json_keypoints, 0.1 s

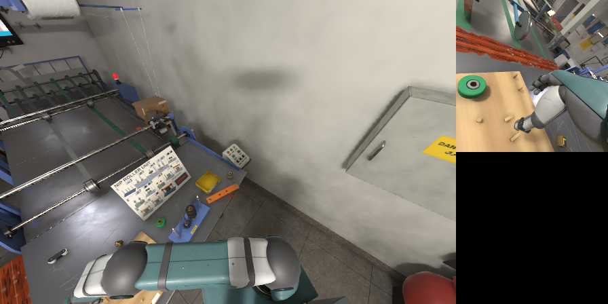R 229 677 118, 0 0 -100, 26 97 0, 73, tips 15 3 125, 24 90 125, 6 91 126. Base. Camera 18 146 993, 68 -24 -69, -33 -94 0
{"arm": {"points": [228.3, 677.8, 238.4, 216.5, 632.6, 118.6, 240.5, 722.0, 118.2], "thumb": [15.2, 2.9, 124.7], "index": [24.1, 90.3, 125.3], "middle": [6.4, 90.7, 125.6]}, "base": [0.0, 0.0, 0.000]}

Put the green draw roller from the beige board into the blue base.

{"arm": {"points": [171.2, 690.6, 236.1, 163.0, 644.6, 116.3, 179.9, 735.5, 115.9], "thumb": [15.2, 2.2, 124.6], "middle": [6.4, 91.3, 125.5]}, "base": [0.1, 0.0, 0.000]}
